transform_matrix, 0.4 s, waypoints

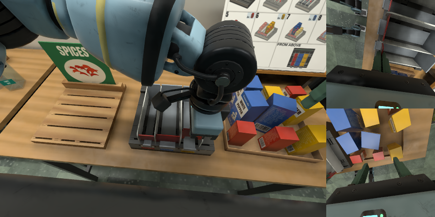R 411 -341 1033, 0 0 -100, -1 -100 0, 70. L 359 -59 958, 0 0 -100, 100 0 0, 2. Base. Camera 195 6 1276, 58 5 -81, 8 -100 0
right matrix: 1.000 -0.005 0.000 0.411 -0.005 -1.000 0.000 -0.341 0.000 0.000 -1.000 1.033; gripper: 0.070
left matrix: -0.001 1.000 -0.001 0.359 1.000 0.001 0.000 -0.059 0.000 -0.001 -1.000 0.958; gripper: 0.002
base: 0.000 0.000 0.000

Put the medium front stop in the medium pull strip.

left matrix: -0.002 1.000 -0.001 0.359 1.000 0.002 0.000 -0.059 0.000 -0.001 -1.000 0.947; gripper: 0.000
